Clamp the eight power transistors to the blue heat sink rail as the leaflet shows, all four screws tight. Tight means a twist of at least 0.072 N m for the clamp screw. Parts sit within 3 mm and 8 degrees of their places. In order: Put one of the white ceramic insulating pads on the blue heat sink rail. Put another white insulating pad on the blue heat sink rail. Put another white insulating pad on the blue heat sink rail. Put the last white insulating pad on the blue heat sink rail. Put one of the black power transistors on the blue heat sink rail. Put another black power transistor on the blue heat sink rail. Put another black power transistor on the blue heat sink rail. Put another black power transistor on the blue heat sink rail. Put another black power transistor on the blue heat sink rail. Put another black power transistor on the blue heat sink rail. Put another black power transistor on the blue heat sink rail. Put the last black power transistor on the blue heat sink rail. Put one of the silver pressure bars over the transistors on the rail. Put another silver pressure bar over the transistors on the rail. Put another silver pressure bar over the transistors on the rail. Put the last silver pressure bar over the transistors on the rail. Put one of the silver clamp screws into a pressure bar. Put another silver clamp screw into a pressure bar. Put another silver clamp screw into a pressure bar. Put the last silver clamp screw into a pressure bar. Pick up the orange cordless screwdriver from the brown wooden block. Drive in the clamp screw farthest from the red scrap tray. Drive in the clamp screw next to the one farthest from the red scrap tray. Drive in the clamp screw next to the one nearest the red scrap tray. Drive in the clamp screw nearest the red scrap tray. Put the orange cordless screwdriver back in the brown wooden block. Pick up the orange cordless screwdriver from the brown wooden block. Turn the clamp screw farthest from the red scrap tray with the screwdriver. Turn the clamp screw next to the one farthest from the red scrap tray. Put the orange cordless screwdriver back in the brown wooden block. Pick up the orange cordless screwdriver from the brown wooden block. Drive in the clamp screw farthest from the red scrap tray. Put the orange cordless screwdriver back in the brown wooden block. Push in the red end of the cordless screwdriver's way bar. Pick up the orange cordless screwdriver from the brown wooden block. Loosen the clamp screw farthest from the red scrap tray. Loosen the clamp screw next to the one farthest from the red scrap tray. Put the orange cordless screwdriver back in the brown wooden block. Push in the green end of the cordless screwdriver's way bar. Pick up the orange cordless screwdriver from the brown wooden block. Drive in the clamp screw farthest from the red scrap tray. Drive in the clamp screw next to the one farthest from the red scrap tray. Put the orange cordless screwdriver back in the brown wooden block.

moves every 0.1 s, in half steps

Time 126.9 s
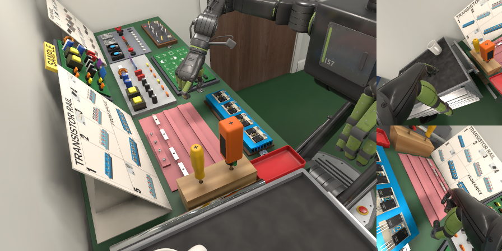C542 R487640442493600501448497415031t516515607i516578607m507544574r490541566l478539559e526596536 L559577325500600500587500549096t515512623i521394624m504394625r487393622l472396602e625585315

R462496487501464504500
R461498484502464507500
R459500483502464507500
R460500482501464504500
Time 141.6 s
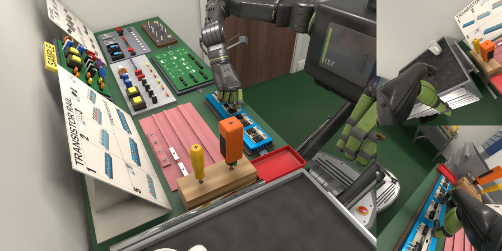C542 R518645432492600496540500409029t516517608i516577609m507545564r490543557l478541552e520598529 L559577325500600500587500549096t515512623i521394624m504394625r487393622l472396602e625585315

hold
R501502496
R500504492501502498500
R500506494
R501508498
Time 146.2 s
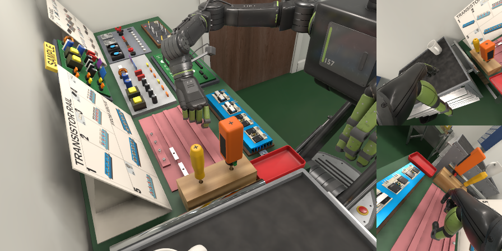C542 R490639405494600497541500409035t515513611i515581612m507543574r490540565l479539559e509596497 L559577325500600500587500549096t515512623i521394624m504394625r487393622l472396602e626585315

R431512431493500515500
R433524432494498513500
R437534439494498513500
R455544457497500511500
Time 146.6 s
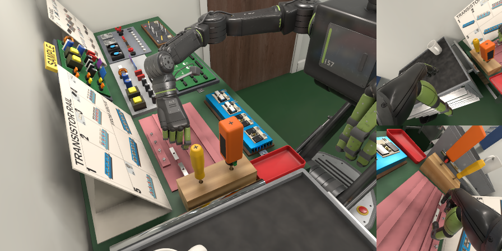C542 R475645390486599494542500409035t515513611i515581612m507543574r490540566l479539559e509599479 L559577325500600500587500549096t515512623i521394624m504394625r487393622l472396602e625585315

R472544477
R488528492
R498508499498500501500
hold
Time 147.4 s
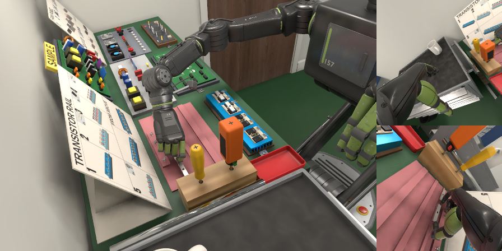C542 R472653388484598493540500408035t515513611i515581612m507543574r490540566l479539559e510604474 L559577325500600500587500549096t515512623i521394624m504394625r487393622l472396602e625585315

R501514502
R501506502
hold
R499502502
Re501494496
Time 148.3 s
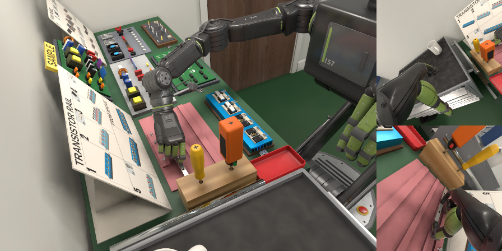C542 R472654388484598493540500408032t516514610i516580610m507543574r490540566l479539559e510604474 L559577325500600500587500549096t515512623i521394624m504394625r487393622l472396602e626585315

hold
Rt499500501i499499501
Rt499502501i500497501m500500497r500500498l500500498
Rr500500497l501500497
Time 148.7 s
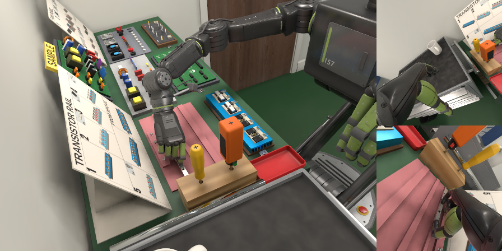C542 R472654388484598493540500408029t516516608i516577609m507543573r490540565l479539559e510604474 L559577325500600500587500549096t515512623i521394624m504394625r487393622l472396602e626585315

Rt500503499i500497499m500500497r500500497
R501498502t501503499m500500497r500500497l501501498
R501492502m500500497r500500497l500500498
R501482502m500500497l500500498
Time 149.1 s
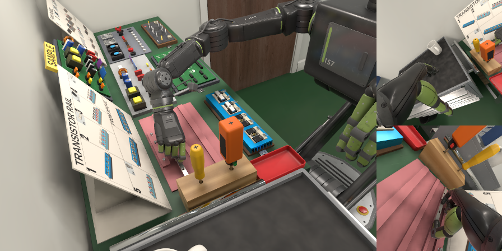C542 R472654388484598493540500408029t516516608i516577608m507544569r490540561l479540555e510604474 L559577325500600500587500549096t515512623i521394624m504394625r487393622l472396602e626585315

R502478501m500500497r500501497l500500498
R504476501
R511466505m500501498l500501498
R521452515
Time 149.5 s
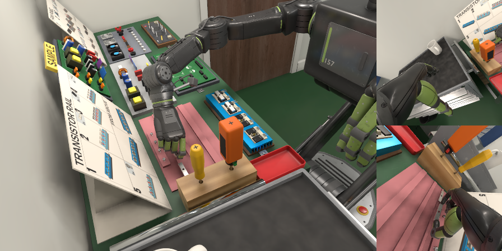C542 R473649388484598493540500408029t516516608i516577608m507544566r490541558l479540553e509601475 L559577325500600500587500549096t515512623i521394624m504394625r487393622l472396602e626585315

R546450528501500498500m500501498r500501499l500501499
R569456540501500496500e496474570
R583466544501500496500e499474573
R591476546502500494500e503482572
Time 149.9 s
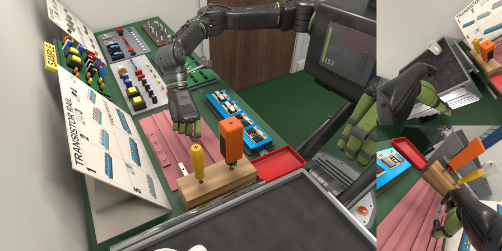C542 R486639395485599494540500408030t516516608i516577608m507545564r490542558l478541552e508596489 L559577325500600500587500549096t515512623i521394624m504394625r487393622l472396602e626585315

R591486544502500494500e506490564
R587488543502500494500e507492554
R587494543502500494500e508490548
R590500542502498494500
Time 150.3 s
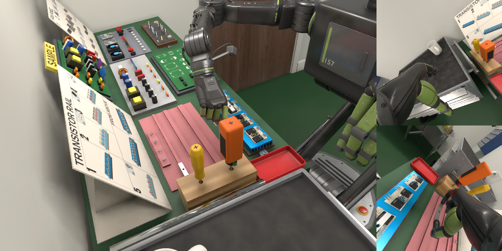C542 R506637405488599495540500408030t516516608i516577608m507545564r490542558l478541552e510593502 L559577325500600500587500549096t515512623i521394624m504394625r487393622l472396602e625585315

R591508544504498495500
R583514542504500495500
R562524531501500496500
R538530520
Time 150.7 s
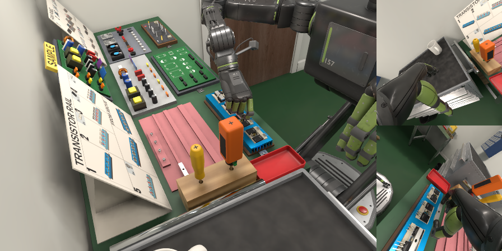C542 R523640413491600496540500408030t516516608i516577608m507545564r490542558l478541552e512594511 L559577325500600500587500549096t515512623i521394624m504394625r487393622l472396602e625585315

R519520512
R507504504501500498500
R502498501
hold
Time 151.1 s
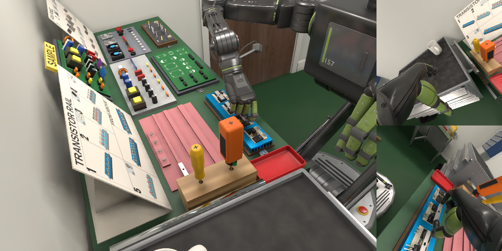C542 R526643414492600497540500408030t516516608i516577608m507545564r490542558l478541552e513595512 L559577325500600500587500549096t515512623i521394624m504394625r487393622l472396602e625585315

hold
R499506502
R498514501e500500500
R498514501
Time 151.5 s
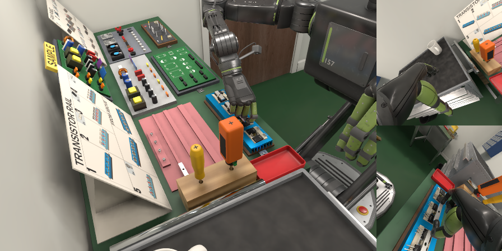C542 R525645414492600497540500408030t516516608i516577608m507545564r490542558l478541552e513596512 L559577325500600500587500549096t515512623i521394624m504394625r487393622l472396602e625585315

R499508502
R499506502
R501504502
R503502503501500496500
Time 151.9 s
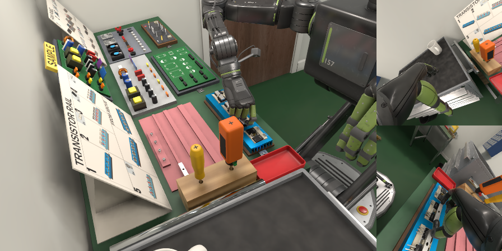C542 R525647414492600497540500408030t516516608i516577608m507545564r490542558l478541552e512596512 L559577325500600500587500549096t515512623i521394624m504394625r487393622l472396602e625585315

R505500504502498492500
R504500501506498487500
R500500500508500481500
R498500499507500483500
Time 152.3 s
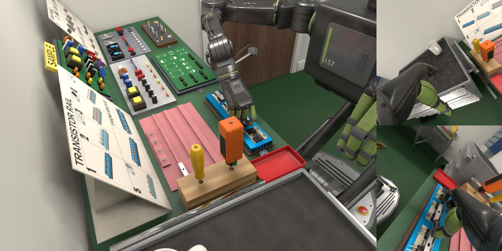C542 R526647414502600500541500409030t516516608i516577608m507545564r490542558l478541552e512597510 L559577325500600500587500549096t515512623i521394624m504394625r487393622l472396602e625585315

R498500499506500487500
R499498502504500493500
hold
hold
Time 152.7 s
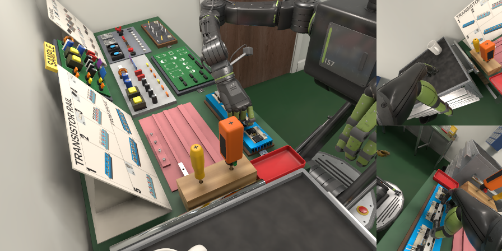C542 R526648414508600504541500409030t516516608i516577608m507545564r490542558l478541552e511598509 L559577325500600500587500549096t515512623i521394624m504394625r487393622l472396602e625585315

hold
Rt499501500i500499500
Rt499500500i500499500
Rt500498503i500502503
hold
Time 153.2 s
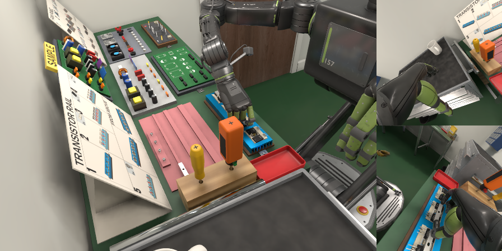C542 R526647414508600504541500409030t516516609i516577609m507545564r490542558l478541552e511598509 L559577325500600500587500549096t515512623i521394624m504394625r487393622l472396602e625585315

R500492500t500498502m500499503r500500502l500500502
R500484500i499501500m500499505r500498503l500500503
R494476494t499499500i499501500m500500506r500499506l500500503
R482470482m500500506l501498504
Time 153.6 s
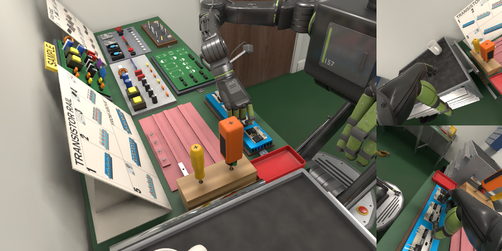C542 R525645414508600503541500409033t516514610i515580611m507544569r490540561l478541555e511597508 L559577325500600500587500549096t515512623i521394624m504394625r487393622l472396602e625585315

R464470466499500504500i500501500m500500505r500500504
R444472450495500509500t500499500l501499503e490482449
R431478437495500511500r500500502l500500502
R427488436494500513500
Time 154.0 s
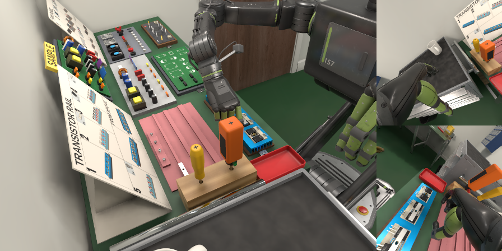C542 R513639403503600501541500409034t515513610i515581611m507544574r490540565l479539559e509594497 L559577325500600500587500549096t515512623i521394624m504394625r487393622l472396602e625585315

R429496437494500513500
R429500437494502513500
R429506437494502513500e500502425
R428512434494500513500e505504420
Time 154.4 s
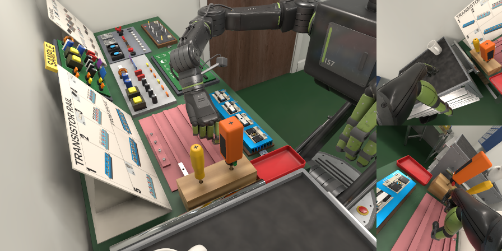C542 R497639389495600498540500408034t515513610i515581611m507544574r490540566l479539559e509595482 L559577325500600500587500549096t515512623i521394624m504394625r487393622l472396602e626585315

R428520434493500515500e509514415
R431532437493500515500e515522417
R444536450495502511500
R464538466496502507500
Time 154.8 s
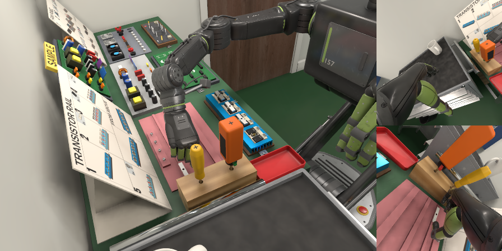C542 R482645375486599494540500408034t515513610i515581611m507544574r490540566l479539559e511599464 L559577324500600500587500549096t515512623i521394624m504394625r487393622l472396602e626585315

R482532482
R495514496499500504500
hold
Ri500501500
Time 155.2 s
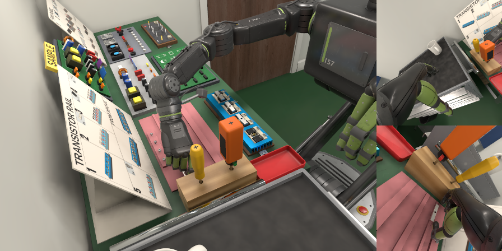C542 R479649373484598493540499408034t515513610i515580611m507544574r490540566l479539559e513602461 L559576325500600500587500549096t515512623i521394624m504394625r487393622l472396602e625585315

hold
R502506499
R503518497502498501500
R505524497
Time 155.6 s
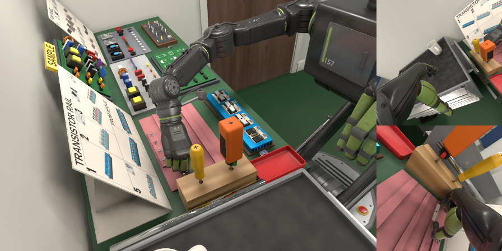C542 R479652373485599492541499409034t515513610i515580611m507544574r490540566l479539559e513603461 L559577325500600500587500549096t515512623i521394624m504394625r487393622l472396602e625585315

R505522497i500502500
R504516499
hold
R504506499
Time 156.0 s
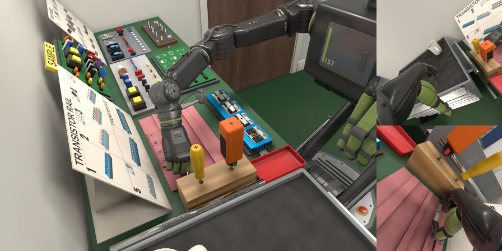C542 R479654373484598492541499409034t515513610i515580611m507544574r490540566l479539559e513604460 L559577325500600500587500549096t515512623i521394624m504394625r487393622l472396602e625585315

Ri500503500
Ri500503501
Rt501505497i501497497
Ri501496497
Rt501504497
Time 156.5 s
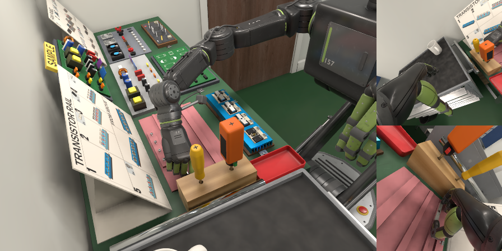C542 R479655373485599492541499409030t516516608i516578609m507544574r490540566l479539559e513605460 L559577325500600500587500549096t515512623i521394624m504394625r487393622l472396602e625585315

Rt500500502i500500501
Rt499502502i500498501m500500497r500500497l500500498
hold
Rt500504499i501498498m500500497r500500497l501500497
R504498499m500500497r500500497
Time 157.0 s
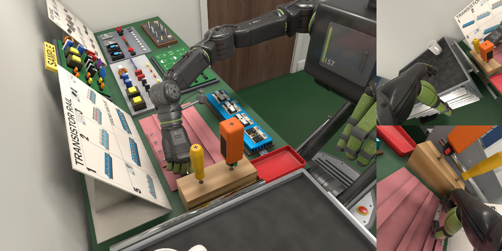C542 R479654372484598493541500409030t515515609i516577609m507544571r490540563l479539557e513604460 L559577325500600500587500549096t515512623i521394624m504394625r487393622l472396602e626585315

R504490499m500500497l501501498
R506482500m500500497r500500497l500500498
R506476500t500505498i500497499m500500497r500500497l500500498
R511466503
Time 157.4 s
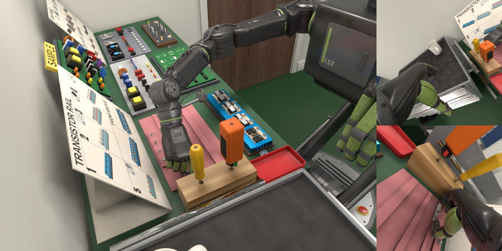C542 R479652372484599493541500409029t516516608i516576608m507544567r491540560l479540554e513603460 L559577325500600500587500549096t515512623i521394624m504394625r487393622l472396602e626585315

R520452508m500501498r499501498l500501498
R538448518e488466538 Le500500500
R559454534503500497500
R575462543t501504499r500502499
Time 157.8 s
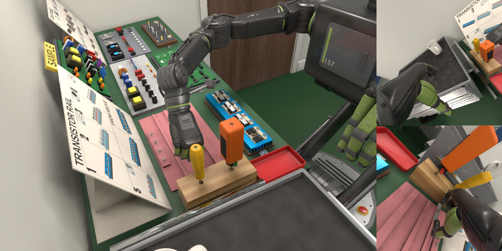C542 R487643376485599494541501409030t516517607i516577608m507545565r490541558l478541552e510597469 L560577324500600500587500549096t515512623i521394624m504394625r487393622l472396602e626585315

R583468544501500496500
R587478543502500494500e493480556
R590486542502500494500e497478551
R592492542502500494500e499482546
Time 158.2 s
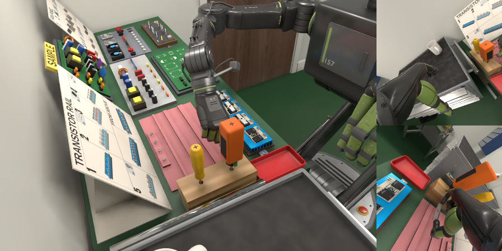C542 R506638385487599495541500409029t517517607i516577608m507545565r490543557l479541552e509592483 L559577325500600500587500549096t515512623i521394624m504394625r487393622l472396602e626585315

R591498544502500494500e500486540
R589504546502500494500
R585516544504500495500
R569522535
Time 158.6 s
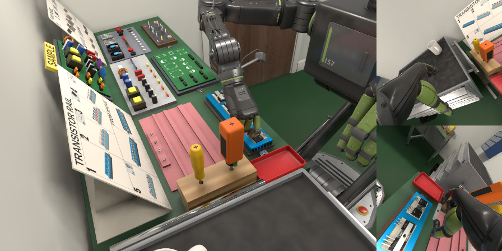C542 R525639394491599497541501409029t517517607i516577608m507545565r490543557l479541552e509590492 L559577325500600500587500549096t515512623i521394624m504394625r487393622l472396602e626585315

R549528525501500496500
R526524516
R510510507
hold
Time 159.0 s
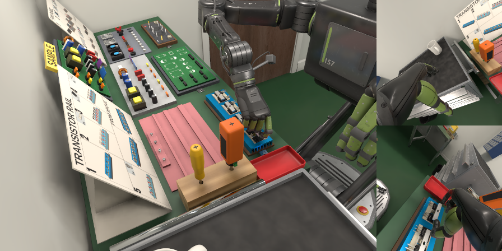C542 R532644398492600497541500409029t517517607i516577608m507545565r490543557l479541552e509591494 L559577325500600500587500549096t515512623i521394624m504394625r487393622l472396602e626585315

hold
R499504502500498500500
R498510499500496500500
R498510501
